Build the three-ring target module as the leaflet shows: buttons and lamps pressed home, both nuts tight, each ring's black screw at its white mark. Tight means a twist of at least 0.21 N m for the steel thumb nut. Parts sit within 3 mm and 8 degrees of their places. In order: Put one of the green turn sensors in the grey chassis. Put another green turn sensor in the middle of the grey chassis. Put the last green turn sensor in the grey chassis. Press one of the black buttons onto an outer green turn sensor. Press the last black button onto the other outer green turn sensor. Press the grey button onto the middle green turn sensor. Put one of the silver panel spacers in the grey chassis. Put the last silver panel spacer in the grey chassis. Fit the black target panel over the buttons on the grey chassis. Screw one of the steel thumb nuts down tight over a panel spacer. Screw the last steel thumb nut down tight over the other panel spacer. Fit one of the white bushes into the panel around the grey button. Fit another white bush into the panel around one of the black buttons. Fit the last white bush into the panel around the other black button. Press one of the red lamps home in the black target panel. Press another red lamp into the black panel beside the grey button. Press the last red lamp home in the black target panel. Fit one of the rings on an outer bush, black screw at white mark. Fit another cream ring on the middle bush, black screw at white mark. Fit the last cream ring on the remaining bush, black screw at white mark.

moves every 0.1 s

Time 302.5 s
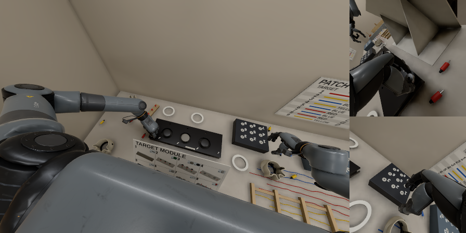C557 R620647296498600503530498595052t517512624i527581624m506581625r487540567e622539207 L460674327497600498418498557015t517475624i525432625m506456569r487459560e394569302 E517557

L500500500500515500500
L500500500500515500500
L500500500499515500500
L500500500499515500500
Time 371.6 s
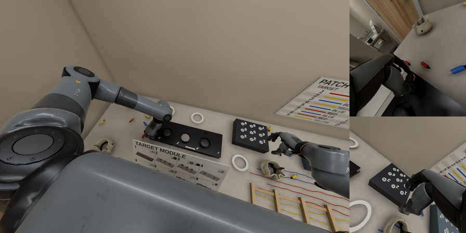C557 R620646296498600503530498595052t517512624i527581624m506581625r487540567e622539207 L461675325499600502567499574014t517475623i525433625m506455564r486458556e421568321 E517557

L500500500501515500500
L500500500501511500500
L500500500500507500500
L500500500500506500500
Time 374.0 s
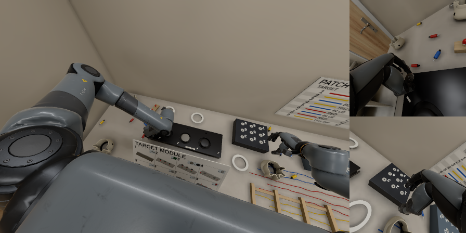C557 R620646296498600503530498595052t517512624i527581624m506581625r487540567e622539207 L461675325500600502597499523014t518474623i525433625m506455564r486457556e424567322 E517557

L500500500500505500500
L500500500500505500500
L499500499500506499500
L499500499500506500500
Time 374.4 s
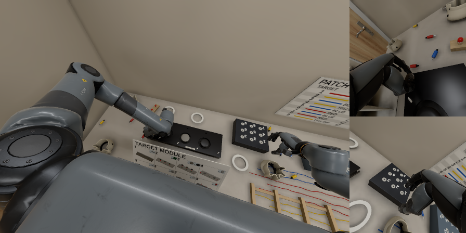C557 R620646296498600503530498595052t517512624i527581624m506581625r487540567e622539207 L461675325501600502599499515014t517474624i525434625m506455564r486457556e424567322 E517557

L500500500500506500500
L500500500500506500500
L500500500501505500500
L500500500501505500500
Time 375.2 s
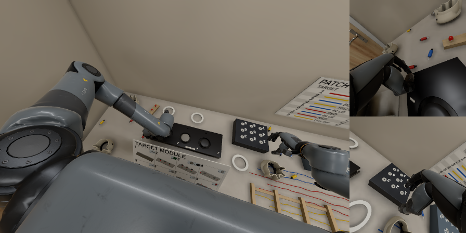C557 R620646296498600503530498595052t517512624i527581624m506581625r487540567e622539207 L461675325501600502600499500014t517474624i525434625m506455564r486457556e424566323 E517557

L500500500500506500500
L500500500500506500500
L500500500500505500500
L500500500500504500500
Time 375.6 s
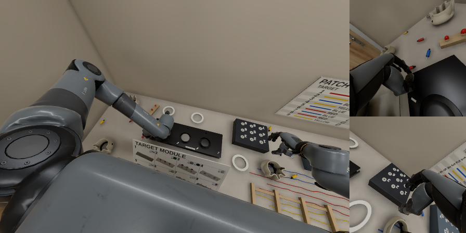C557 R620646296498600503530498595052t517512624i527581624m506581625r487540567e622539207 L461675325501600502600499494014t517474624i525434625m506455564r486457556e425565323 E517557

hold
hold
Lt501468488i497531486
Lt502465486i497533484
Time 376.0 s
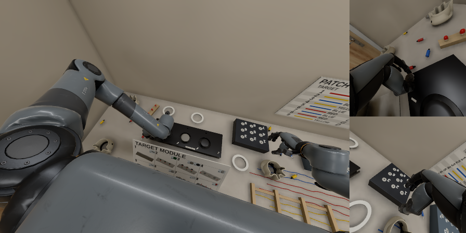C557 R620646296498600503530498595052t517512624i527581624m506581625r487540567e622539207 L461675325501600502600499493013t517474623i525434625m506455564r486457556e425565323 E517557

Lt502464485i497535482
hold
L499500499500502500500
L499500499500504500500
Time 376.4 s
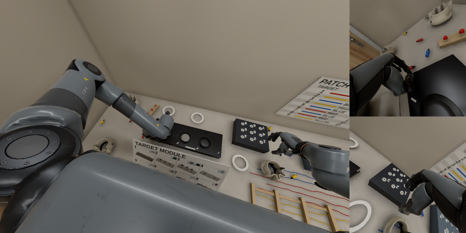C557 R620646296498600503530498595052t517512624i527581624m506581625r487540567e622539207 L461675325501600502600499492013t515474623i525434625m506455564r486457556e425565323 E517557

L499500499500505500500
L499500499500505500500
L499500499500505499500
L500500499500505500500
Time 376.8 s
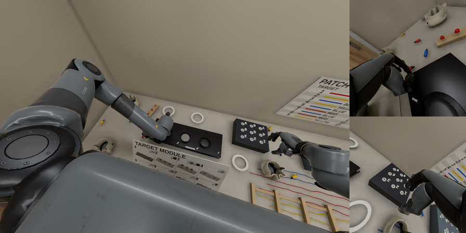C557 R620646296498600503530498595052t517512624i527581624m506581625r487540567e622539207 L460675325502600502599499486013t515473623i525434625m506455564r486457556e425564323 E517557

L500500499500505500500
L499500499500505500500
L499500499500505500500
L499500499500505500500t505464485
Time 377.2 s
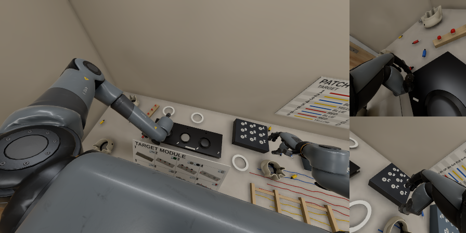C557 R620646296498600503530498595052t517512624i527581624m506581625r487540567e622539207 L460675325501600503598499480013t515473623i525434625m506455564r486457556e425564323 E517557

L499500499500504500500
L499500499500503500500
L499500500500503500500
hold
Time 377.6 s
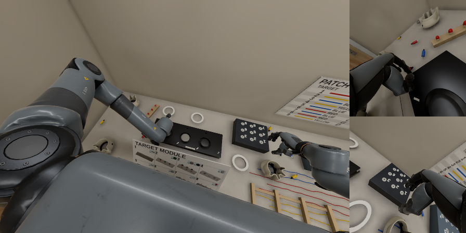C557 R620646296498600503530498595052t517512624i527581624m506581625r487540567e622539207 L460675325502600502597499477013t516474623i525434625m506455564r486457556e425564323 E517557

L500500500500502500500
L500500500500503500500
hold
L499500500500502500500
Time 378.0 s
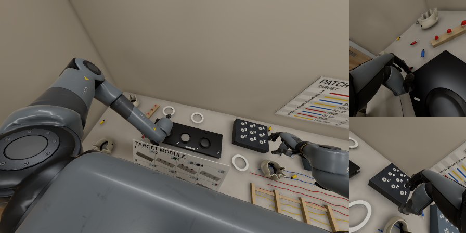C557 R620646296498600503530498595052t517512624i527581624m506581625r487540567e622539207 L460675325501600502597499475013t516474623i525434625m506455564r486457556e425564323 E517557

L499500500500502500500
L500500500500503500500
hold
hold
L499500500500502500500
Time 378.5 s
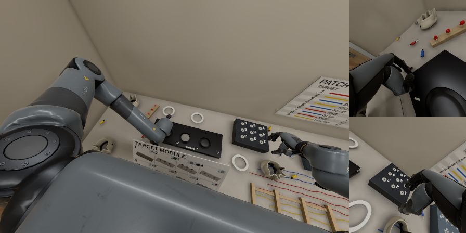C557 R620646296498600503530498595052t517512624i527581624m506581625r487540567e622539207 L460675325501600502596499473013t516474623i525434625m506455564r486457556e425564323 E517557

hold
hold
L500500500500499500500t502481495i499519494
L500500500500498500500t499500500i500501500
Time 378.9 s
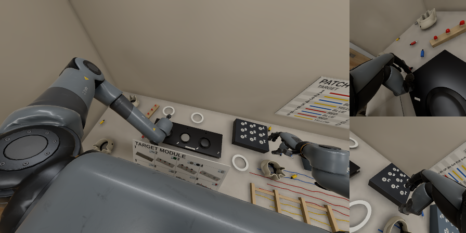C557 R620646296498600503530498595052t517512624i527581624m506581625r487540567e622539207 L460675325501600502597499474013t516474623i525434625m506455564r486457556e425564323 E517557

L500500500500497500500t500501500i500499500
L500499500500496500500t500501500i500499500
L500499500500497500500t500501500i500498500
L499497500500497500500t500502500i500498500
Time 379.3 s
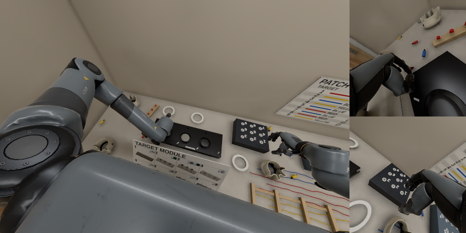C557 R620646296498600503530498595052t517512624i527581624m506581625r487540567e622539207 L460675325501600502598499479017t516477624i525431625m506455564r486457556e425564323 E517557

L499492500500494500500t501509500i501492500m500501504r500502504
L500486501500491499500t501512499i501491500m500501507r500503506
L500480502500487499500t501509500m500502508r500503507
L499475503500485500500t500503500m500500506r500501506
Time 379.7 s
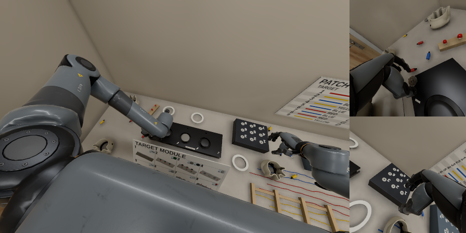C557 R620646296498600503530498595052t517512624i527581624m506581625r487540567e622539207 L460669325502600503600498493031t517487623i526423625m506457570r487460562e422560323 E517557

L498473503500484501500t500499500m500500504r500500504
L499475503500484501500
L499479503500484500500m500500502r500500501
L499484501499486500500r500500501
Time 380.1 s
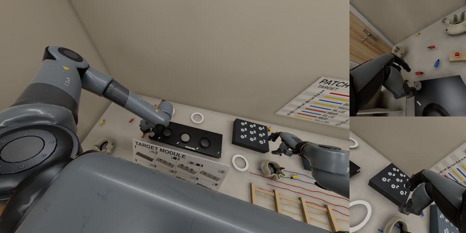C557 R620646296498600503530498595052t517512624i527581624m506581625r487540567e622539207 L460658327501600503599499517031t517486623i526422625m506457574r487460566e418554322 E517557

L499491500499491500500
hold
hold
hold
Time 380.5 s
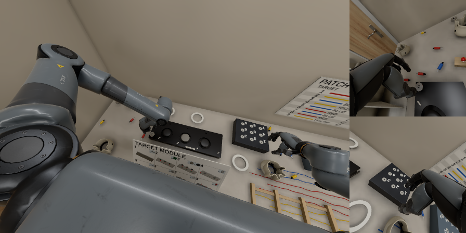C557 R620646296498600503530498595052t517512624i527581624m506581625r487540567e622539207 L459656327501600503597499525031t517486623i526422625m506457575r487460567e417553322 E517557

hold
L500501502501498500500
L500503505504493499500
L499505508506488498500
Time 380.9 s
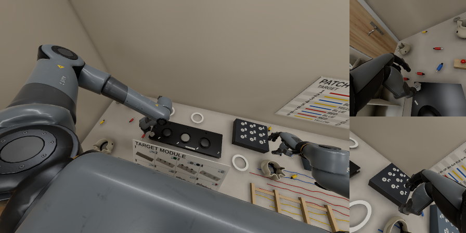C557 R620646296498600503530498595052t517512624i527581624m506581625r487540567e622539207 L459657328501600506595497532031t517486623i526422625m506457575r487460567e417554322 E517557

L497506512508483498500
L497507515510478497500
L495508517511473496500e494501497
L493509520513467496500
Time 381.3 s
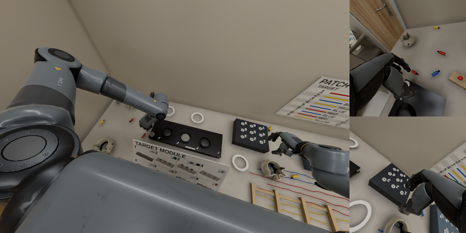C557 R620646296498600503530498595052t517512624i527581624m506581625r487540567e622539207 L458659335501598520580487558031t517486623i526422625m506457575r487460567e415555321 E517557

L491509524514463497500
L488510526515459497500
L485510528516455497500
L481510529516451497500
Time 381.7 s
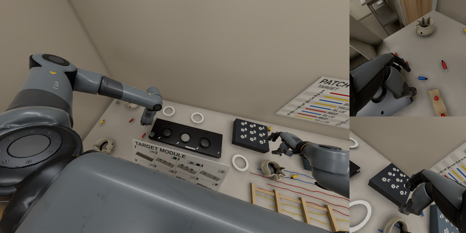C557 R620646296498600503530498595052t517512624i527581624m506581625r487540567e622539207 L452664347486591538531467589031t517486623i526422625m506457575r487460567e411557318 E517557

L478509530516448496500
L475508530515446496500e488501492
L472506531514444496500
L470505533514443495500
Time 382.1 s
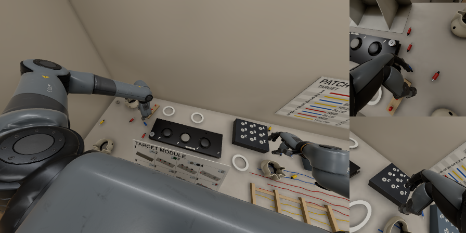C557 R620646296498600503530498595052t517512624i527581624m506581625r487540567e622539207 L439667362455583532448446567031t517486623i526422625m506457575r487460567e406559315 E517557

L466504533513442494500
L464501532512442493500
L461498533512442492500
L460496533512445490500
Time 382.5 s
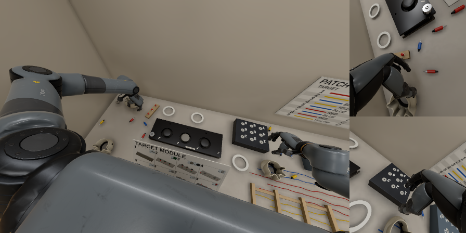C557 R620646296498600503530498595052t517512624i527581624m506581625r487540567e622539207 L423668376448586502415449491031t517486623i526422625m506457575r487460567e401561311 E517557

L458493532512447489500
L457490531512450489500
L456487530512453488500
L457486527512457488500
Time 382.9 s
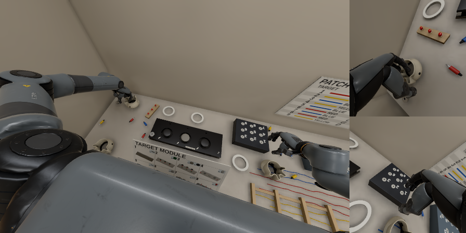C557 R620646296498600503530498595052t517512624i527581624m506581625r487540567e622539207 L404663389470594486440470426031t517486623i526422625m506457575r487460567e396561307 E517557

L458484524511462488500
L461484521511467488500
L463484518510471490500
L467485515509476491500
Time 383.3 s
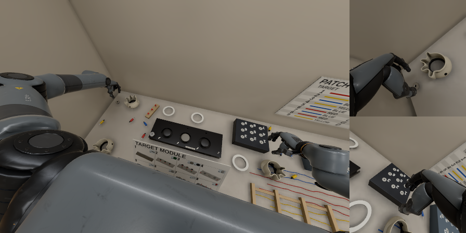C557 R620646296498600503530498595052t517512624i527581624m506581625r487540567e622539207 L388656398493599491480490402031t517486623i526422625m506457575r487460567e393560304 E517557

L473487511508481492500
L479489508506486494500
L486492506504491496500
L493496503502495498500
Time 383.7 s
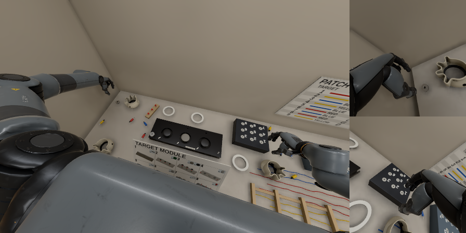C557 R620646296498600503530498595052t517512624i527581624m506581625r487540567e622539207 L380652401503600499499499400031t517486623i526422625m506457575r487460567e392560302 E517557

L498499500
hold
hold
R500501500 L500501500
R500506500e500506501 L500507500e501508500
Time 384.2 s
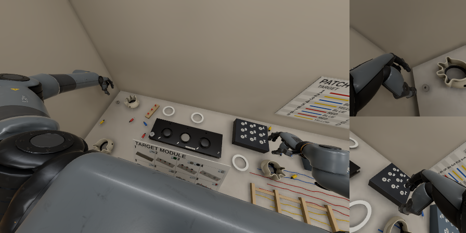C557 R620646296498600503530498595052t517512624i527581624m506581625r487540567e622539207 L380652401503600499500499400031t517486623i526422625m506457575r487460567e392560302 E517557

R500514500e500514500 L500515500e500516499
R500522500e500521500 L500522500e500522500
R500526500e500524501 L500525501e501524500
R500526500e501525501 L500525501e501525501
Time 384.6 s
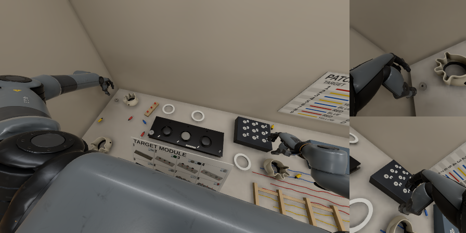C557 R620647296498600503530498595052t517512624i527581624m506581625r487540567e622540207 L380653401503600499500499400031t517486623i526422625m506457575r487460567e392562302 E517557

R500524500e500524500 L500524500e500524500
R500519499e499520499 L500519499e499520499
R500511499e499513498 L500511500e498512499
hold
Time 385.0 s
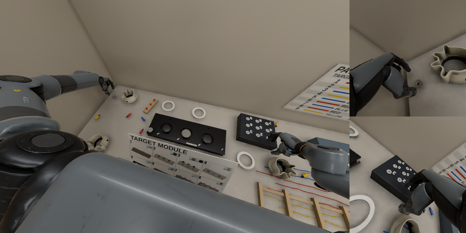C557 R620647296498600503530498595052t517512624i527581624m506581625r487540567e622540207 L380653401503600499500499400031t517486623i526422625m506457575r487460567e392562302 E517557

hold
hold
hold
hold
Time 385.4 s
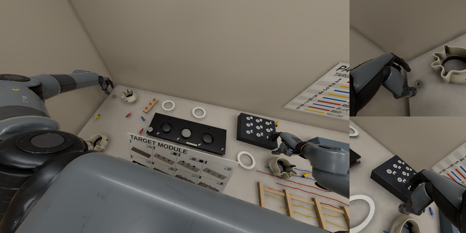C557 R620646296498600503530498595052t517512624i527581624m506581625r487540567e622539207 L380652401503600499500499400031t517486623i526422625m506457575r487460567e392561302 E517557

L499505500
L499511501
L499517501
L499521501500500501500
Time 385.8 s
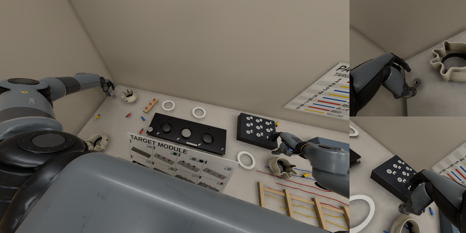C557 R620646296498600503530498595052t517512624i527581624m506581625r487540567e622539207 L379658402503600499500499400031t517486623i526422625m506457575r487460567e394565303 E517557

L498521501
L499517501
L500512500
L500508500
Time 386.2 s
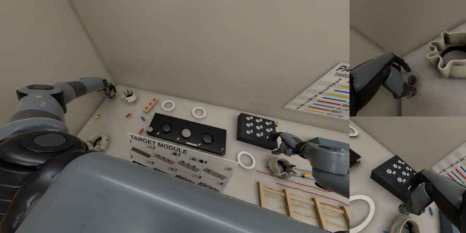C557 R620646296498600503530498595052t517512624i527581624m506581625r487540567e622539207 L379664402502600499500499400031t517486623i526422625m506457575r487460567e398572305 E517557

hold
L500501500
L500500500
hold
hold
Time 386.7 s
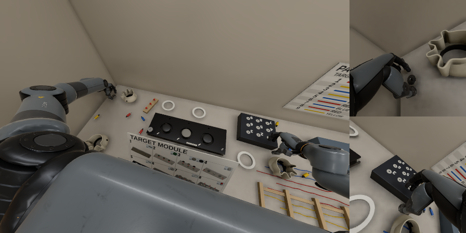C557 R620646296498600503530498595052t517512624i527581624m506581625r487540567e622539207 L379665402502600499500499400031t517486623i526422625m506457575r487460567e399573305 E517557

L500500500
L500501500
L500503500
L499504500
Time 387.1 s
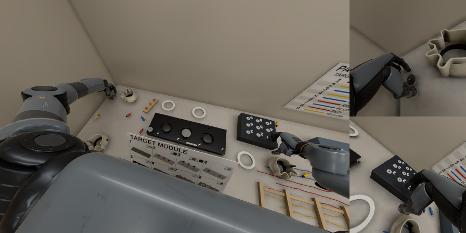C557 R620646296498600503530498595052t517512624i527581624m506581625r487540567e622539207 L379666402502600499500499400031t517486623i526422625m506457575r487460567e399573305 E517557

L499504500
L500504499
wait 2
L500500500
hold
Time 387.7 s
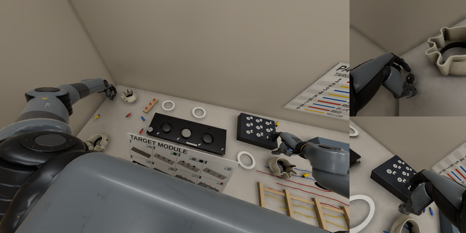C557 R620646296498600503530498595052t517512624i527581624m506581625r487540567e622539207 L379667402502600499500499400031t517486623i526422625m506457575r487460567e400575306 E517557

hold
Lt500495500i500505500
hold
Lt500495500i500505500
Lt500496500i500505500
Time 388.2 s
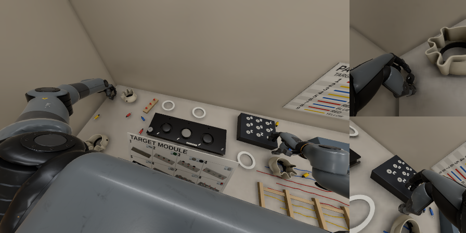C557 R620646296498600503530498595052t517512624i527581624m506581625r487540567e622539207 L379667402502600499500499400024t517482623i526426625m506457575r487460567e400575306 E517557

Lt500496500i500505500
Li500505500
Lt500496500i500506500
Lt500496500i500505500
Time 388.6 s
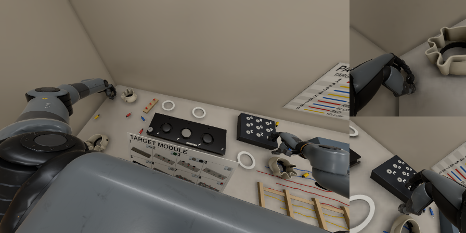C557 R620646296498600503530498595052t517512624i527581624m506581625r487540567e622539207 L379667402502600499500499400017t517478624i525432625m506457575r487460567e400575306 E517557

Lt500496500
Lt500495499i499507498m500500499r500500499
Lt501488497i499513495m500500497r500500497
Lt502482495i499518493
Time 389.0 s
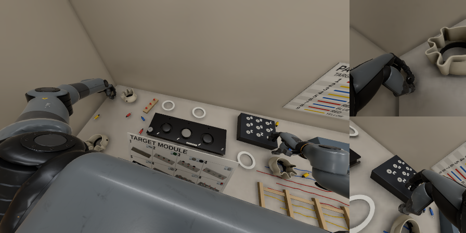C557 R620646296498600503530498595052t517512624i527581624m506581625r487540567e622539207 L379667402502600499500499400015t516477623i525435624m506457573r487460565e400575306 E517557

Li499517494m500500497r500500497
Lt503481496m500500497r500500497
Lm500500497r500500497
Lm500500497r500500497
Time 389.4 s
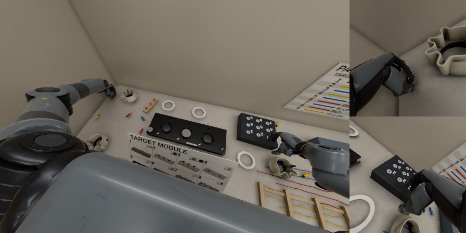C557 R620646296498600503530498595052t517512624i527581624m506581625r487540567e622539207 L379667402502600499500499400014t516476623i525435624m506456569r487460561e400575306 E517557

hold
Li499518494m500500497r500499497
hold
Lm500500497r500499498
hold
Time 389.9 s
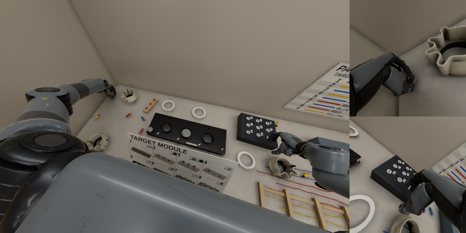C557 R620646296498600503530498595052t517512624i527581624m506581625r487540567e622539207 L379667402502600499500499400014t515476623i525435625m506456566r487459558e400575306 E517557

L500494500t504482495m500499498r500499499
L500483499
L501471498
L504461495501501499500
